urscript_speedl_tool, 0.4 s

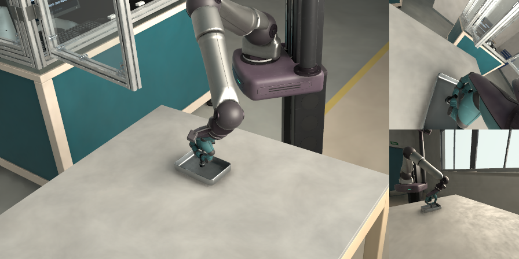R -50 916 1302, -3 100 4, -57 -5 82, 0, tips 18 35 106, 19 55 108, 6 44 66, -10 42 59, -21 41 53. Camera 954, -4 53 85, 100 8 0

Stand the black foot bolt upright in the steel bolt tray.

speedl(in_tool([-0.001, 0.000, 0.014, 0.00, 0.00, 0.00]), a=5)
rq_move(254)
set_thumb([0.000, 0.000, 0.000])
set_index([0.000, 0.000, 0.000])
set_middle([0.000, 0.000, 0.000])
set_ring([0.000, 0.000, 0.000])
set_little([0.000, 0.000, 0.000])
